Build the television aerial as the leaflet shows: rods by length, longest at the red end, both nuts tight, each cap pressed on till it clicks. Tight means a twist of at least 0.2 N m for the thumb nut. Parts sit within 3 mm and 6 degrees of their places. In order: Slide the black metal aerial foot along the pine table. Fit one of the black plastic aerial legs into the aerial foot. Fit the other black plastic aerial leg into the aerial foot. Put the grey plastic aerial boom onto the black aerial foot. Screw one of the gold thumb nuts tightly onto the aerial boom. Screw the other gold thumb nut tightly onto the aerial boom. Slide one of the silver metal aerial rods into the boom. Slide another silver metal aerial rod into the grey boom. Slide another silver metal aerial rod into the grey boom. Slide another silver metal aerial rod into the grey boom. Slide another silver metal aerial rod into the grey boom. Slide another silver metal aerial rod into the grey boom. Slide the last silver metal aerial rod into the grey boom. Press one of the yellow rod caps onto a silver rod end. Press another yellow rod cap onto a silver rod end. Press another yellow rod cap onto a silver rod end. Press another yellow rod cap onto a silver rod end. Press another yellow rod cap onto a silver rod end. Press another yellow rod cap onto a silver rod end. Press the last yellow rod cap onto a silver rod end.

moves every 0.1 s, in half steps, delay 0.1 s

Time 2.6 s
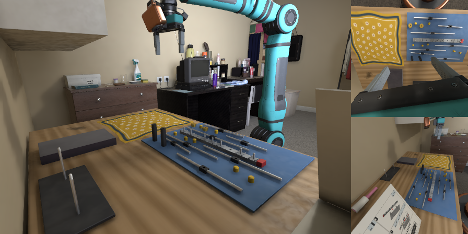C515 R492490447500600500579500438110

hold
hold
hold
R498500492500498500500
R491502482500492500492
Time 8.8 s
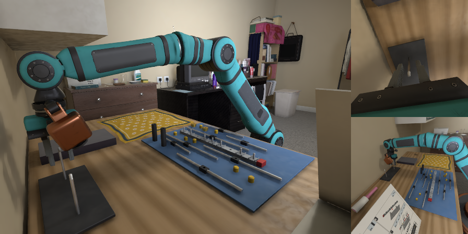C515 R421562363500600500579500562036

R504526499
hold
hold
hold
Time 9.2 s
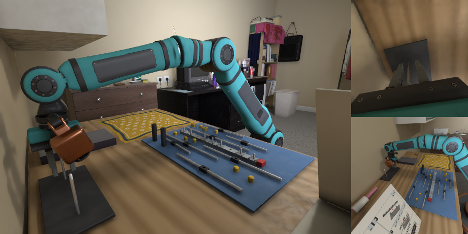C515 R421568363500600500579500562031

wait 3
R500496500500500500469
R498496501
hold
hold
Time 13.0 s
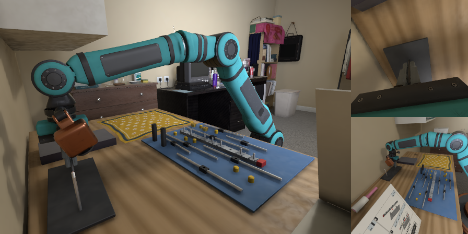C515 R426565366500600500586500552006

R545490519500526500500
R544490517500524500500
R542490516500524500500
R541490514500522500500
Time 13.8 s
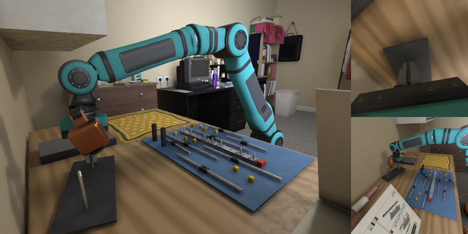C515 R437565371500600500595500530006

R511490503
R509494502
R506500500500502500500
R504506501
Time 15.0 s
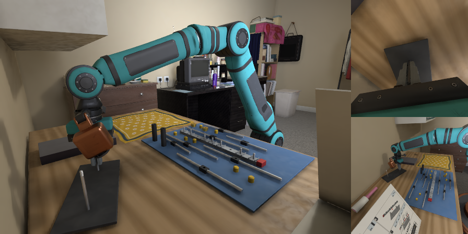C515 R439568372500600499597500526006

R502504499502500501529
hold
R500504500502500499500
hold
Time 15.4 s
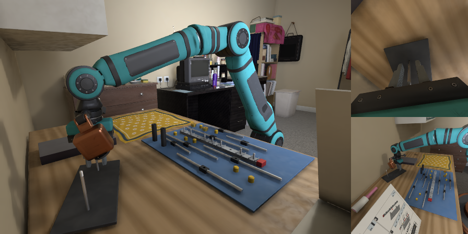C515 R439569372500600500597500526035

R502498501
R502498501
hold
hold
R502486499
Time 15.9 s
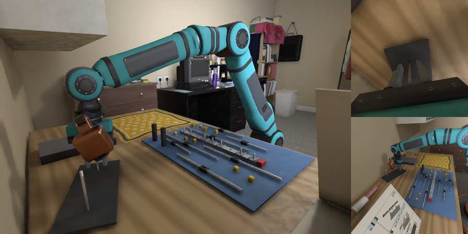C515 R439569372500600500597500526035

R502474499
R502450501
R502428501
R502402499
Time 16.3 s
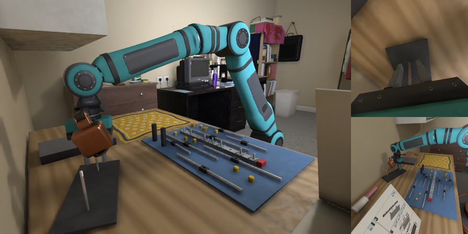C515 R439565372500600500597500526035

R503388495
R507386479
R514396459
R524424429
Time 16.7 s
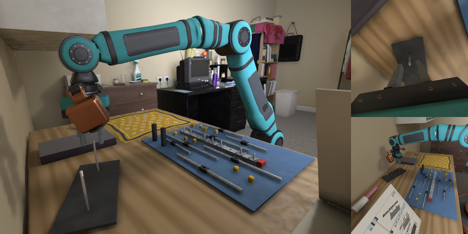C515 R439550371500600500597500526035

R532452404
R536476387
R536488380
R537494378
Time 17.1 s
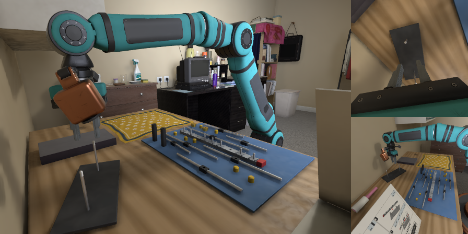C515 R443542357500600500597500526035

R535504378
R532524390
R528552405
R520582437
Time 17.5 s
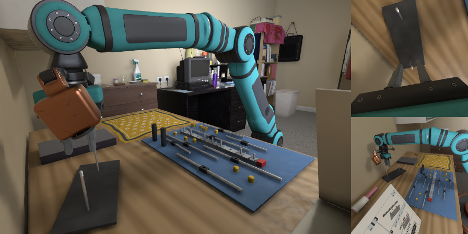C515 R448544339500600501597500526035

R511604464
R505608486
R503600495
R504580499
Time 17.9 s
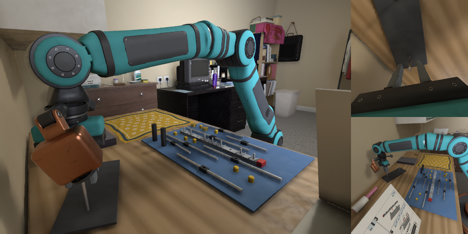C515 R449559333500600501597500526035

R504556501
R503532503
hold
hold
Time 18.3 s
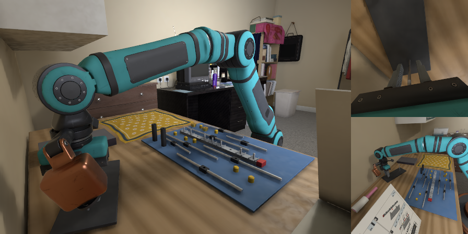C515 R450568333500600500597500526035

hold
hold
R502498499500500500465
hold
hold
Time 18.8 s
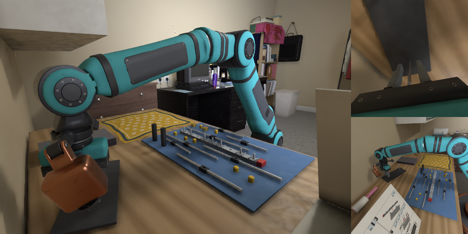C515 R449568333500600500597500526031

hold
hold
hold
hold
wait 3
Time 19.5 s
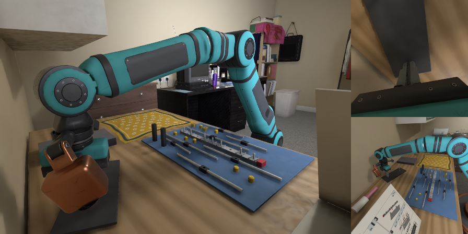C515 R450568333500600500597500526006

R501494502
R501492502
R499486502
R501482502
R499476502
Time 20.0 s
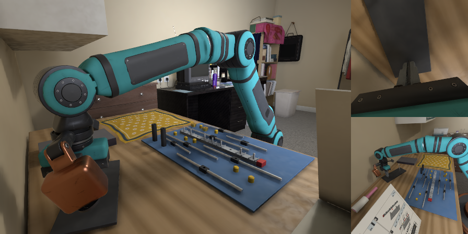C515 R450568333500600501597500526006

R501470504
R505470503500498500500
R510470506502496499500
R516476506502492501500
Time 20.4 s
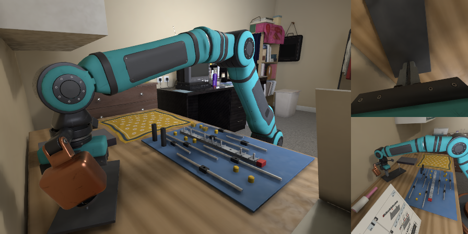C515 R449567333500600499597500526006

R522480506502490501500
R529484509502486501500
R534486511502482501500
R539488514502480501500
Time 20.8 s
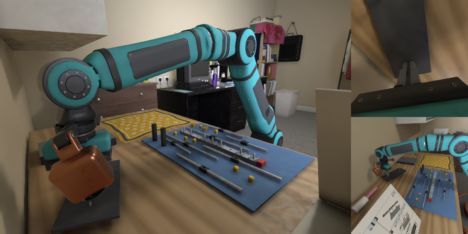C515 R452565334500600499595500530006

R542488518502478499500
R545488519500476500500
R545488521501476502500
R544488523500474500500
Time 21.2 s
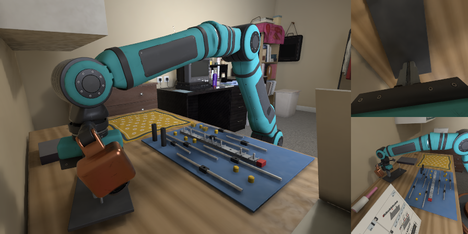C515 R457565336500600500591500541006

R541490522500476500500
R537490523500476500500
R537490521500478500500
R535490515500480500500
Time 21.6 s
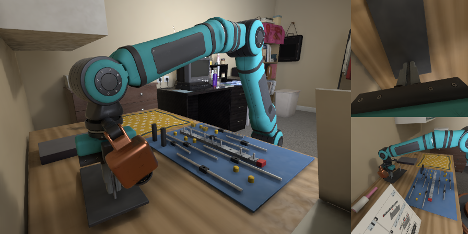C515 R463565339500600500585500552006

R532490510500484500500
R528490503500488500500
R528488495500490500500
R524488487
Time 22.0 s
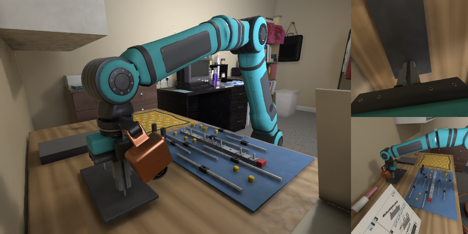C515 R468565341500600500580500560006

R522486484
R519488480
R518488481
R516488483
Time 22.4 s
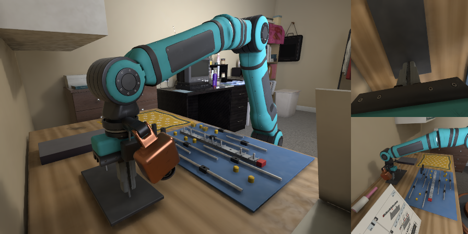C515 R471565340500600500578500562006

R514488484
R511488489
R510490491
R507494494
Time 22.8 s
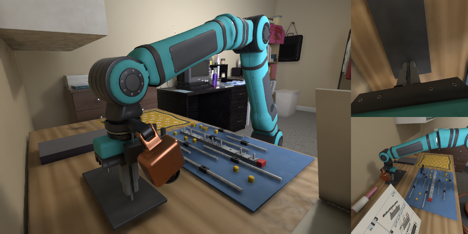C515 R472565338500600500578500562006

R505498496
R503504497
R503506497
R504508499
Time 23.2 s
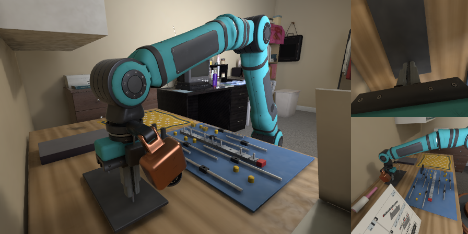C515 R473566337499600501578500562006

R502508499
R502506501
R501502502
hold
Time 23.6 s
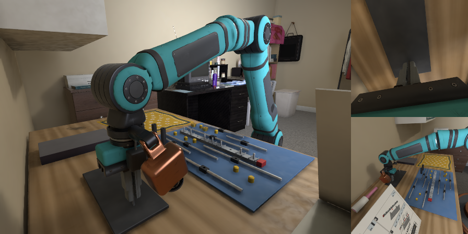C515 R474568336499600501578500562006

hold
R498504501498500501534
R499506502
hold
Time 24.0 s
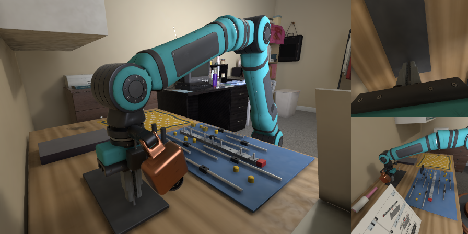C515 R473568336500600500578500562018

R502502501500500500500
hold
hold
hold
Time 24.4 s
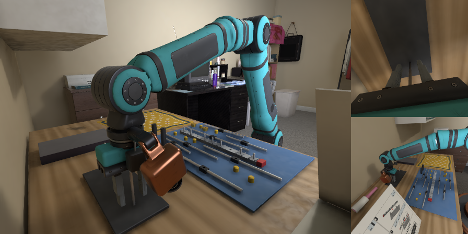C515 R473569337499600500578500562040

hold
R501486502
R501474502
R503446503
R505420503
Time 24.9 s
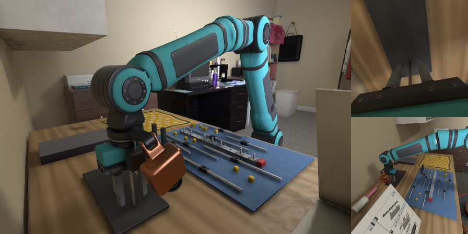C515 R473568337500600500578500562040

R504390501
R502374501
R504370515
R506376538
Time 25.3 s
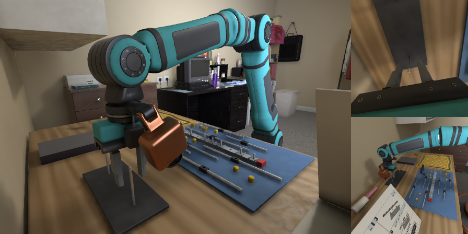C515 R473555337499600500578500562040

R513402571
R520432602
R521464625
R523482637
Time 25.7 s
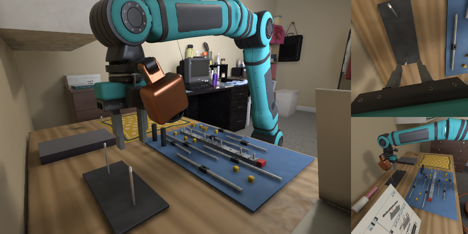C515 R475539345499600500578500562040

R521492639
R522498641500502500500
R524500641
R524500641
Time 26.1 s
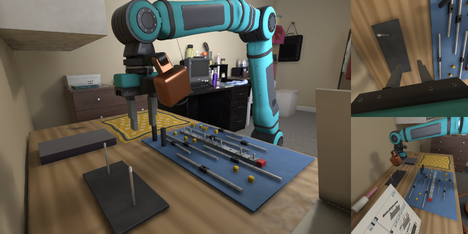C515 R478537365499600500578501562040

R522500643
R522502643
R521502646
R522502643502500499500
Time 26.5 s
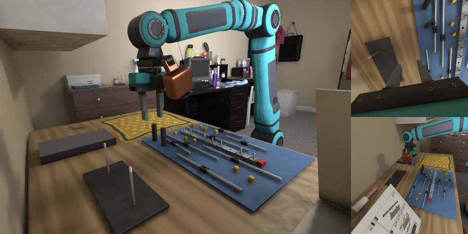C515 R481538386499600499579501562040

R523512639
R524528628
R520552596
R512572561
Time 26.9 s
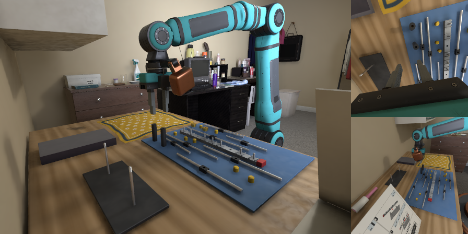C515 R484540407500600499579501562040

R508572529
R506556513
R505532505
hold
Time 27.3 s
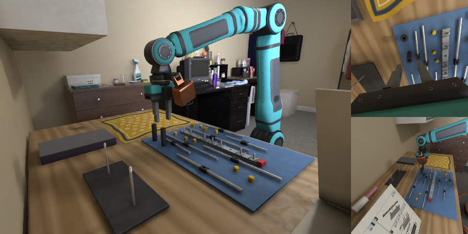C515 R485550414500600500579500562040

hold
hold
hold
R502504501
R502514499
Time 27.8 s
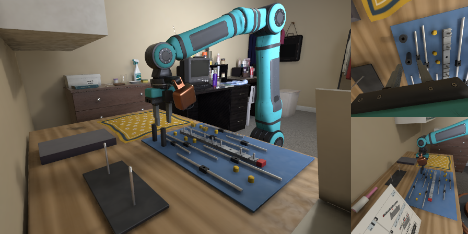C515 R486552414500600500579500562040

R500532500
R499550498
R499564498
R502568499
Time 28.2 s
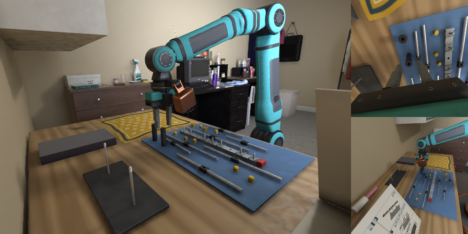C515 R485556414500600500579500562040

R502558499
R504542499
R502522499
hold
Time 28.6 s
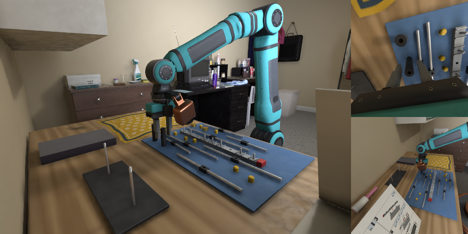C515 R485565414500600500579500562040

hold
hold
hold
R502498501500500500460
hold
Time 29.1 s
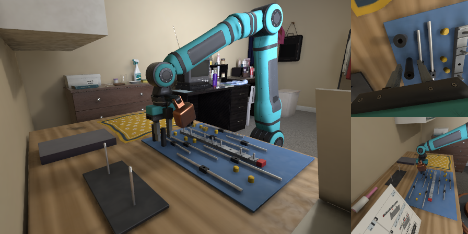C515 R485567414500600500579500562040

hold
hold
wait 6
R502486499
R502472499
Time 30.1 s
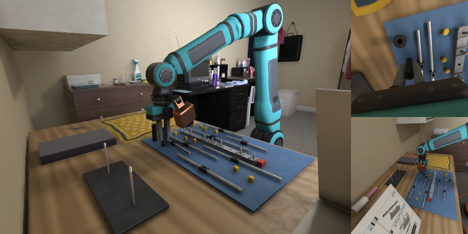C515 R485567414500600500579500562018

R500444500
R499418498
R498392499
R498374492
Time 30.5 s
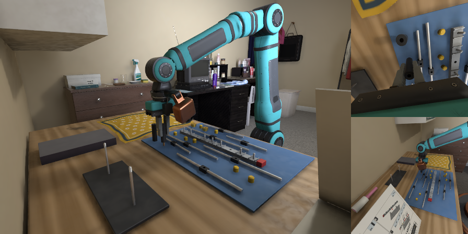C515 R485561414500600500579500562018

R497372472
R496382447
R493412413
R488442387
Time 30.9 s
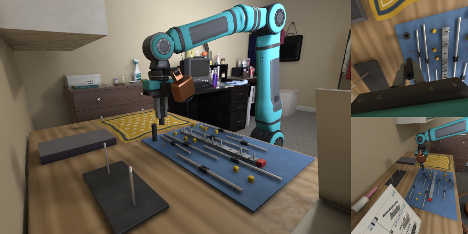C515 R484543411500600500579500562018

R483468368
R481484360
R478492359
R478496359
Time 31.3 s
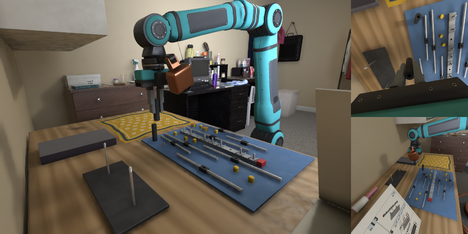C515 R482536393500600501579499562018

R480496356
R482498356
R484498357
R487500359
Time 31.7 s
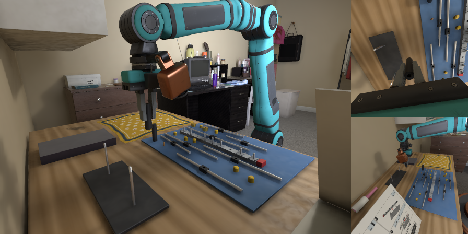C515 R478536372500600501579500562018

R487500359
R485502359
R483508370
R485514390
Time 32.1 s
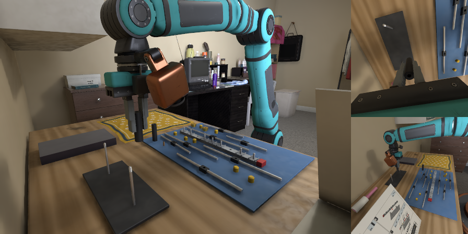C515 R475536351500600501579500562018

R492522425
R497524459
R500520484
hold
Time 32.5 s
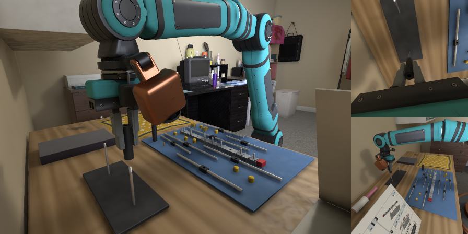C515 R473539337500600501579500562018

hold
hold
hold
hold
